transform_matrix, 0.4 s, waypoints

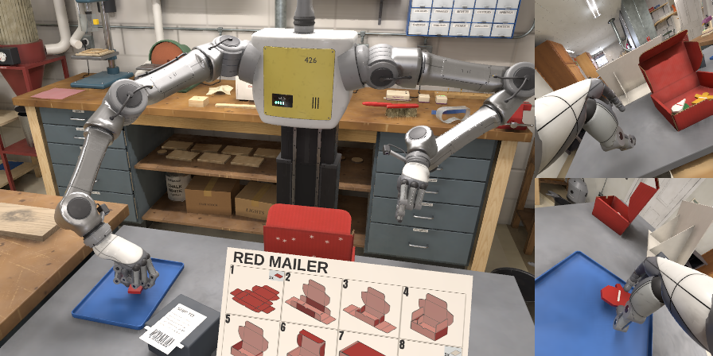R 708 -251 875, 0 2 -100, -3 100 2, 18, tips 16 26 122, 17 73 124, 7 47 73, -11 45 65. L 393 335 988, 42 -15 -89, -91 -7 -42, 34, tips 13 -16 134, 16 -86 136, 7 -47 81, -11 -44 72. Base. Camera 1429 289 1568, -86 -26 -43, -28 96 -1
right matrix: -1.000 -0.031 -0.003 0.708 -0.031 0.999 0.022 -0.251 0.002 0.022 -1.000 0.875; gripper: 0.018; thumb: 0.016 0.026 0.122; index: 0.017 0.073 0.124; middle: 0.007 0.047 0.073; ring: -0.011 0.045 0.065
left matrix: 0.004 -0.905 0.424 0.393 -0.986 -0.074 -0.148 0.335 0.165 -0.418 -0.893 0.988; gripper: 0.034; thumb: 0.013 -0.016 0.134; index: 0.016 -0.086 0.136; middle: 0.007 -0.047 0.081; ring: -0.011 -0.044 0.072
base: 0.000 0.000 0.000

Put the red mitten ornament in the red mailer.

right matrix: -0.989 0.150 -0.002 0.694 0.150 0.988 0.019 -0.247 0.005 0.018 -1.000 0.875; gripper: 0.002; thumb: 0.017 0.031 0.121; index: 0.018 0.068 0.122; ring: -0.011 0.045 0.064
left matrix: 0.004 -0.905 0.425 0.392 -0.986 -0.073 -0.147 0.335 0.164 -0.418 -0.893 0.988; thumb: 0.013 -0.017 0.134
